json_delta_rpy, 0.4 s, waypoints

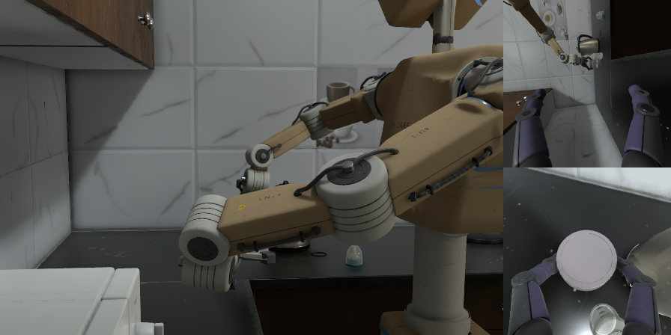R 364 -688 83, 19 -67 -72, -96 -28 0, 71, tips 0 -45 146, 0 43 146. L 417 36 217, -20 -97 -13, 3 12 -99, 126, tips 0 75 146, 0 -74 147. Camera 473 1042 485, -9 -99 -12, -100 9 0

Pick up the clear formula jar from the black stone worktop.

{"right": {"position": {"x": 1.6, "y": -0.2, "z": 10.3}, "rotation": {"roll": 0.1, "pitch": -0.1, "yaw": 0.0}, "grip": 0.45, "thumb": {"thumb_x": 0.0, "thumb_y": 34.9, "thumb_z": -7.7}, "index": {"index_x": 0.0, "index_y": -50.0, "index_z": -17.0}}, "left": {"position": {"x": 0.9, "y": -6.0, "z": -6.7}, "rotation": {"roll": -1.3, "pitch": 10.2, "yaw": 4.2}, "grip": 0.89, "thumb": {"thumb_x": 0.0, "thumb_y": -7.0, "thumb_z": 1.5}, "index": {"index_x": 0.0, "index_y": 9.5, "index_z": 2.0}}}
